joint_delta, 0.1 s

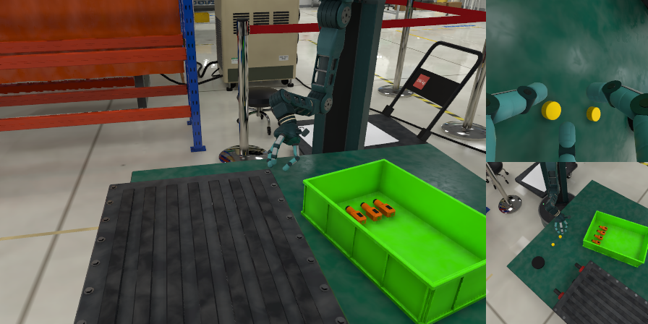R joints 10 3 110 39 -98 41, 517 17 556, 72 6 -69, 42 -83 36, 47, tips 0 -32 152, 27 16 152, -27 16 152. Torso joints 377. Camera 1565 612 1184, -73 -51 -46, -57 82 -1

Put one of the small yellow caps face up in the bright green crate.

R506504488501503490501t500500500i500500500m499500500
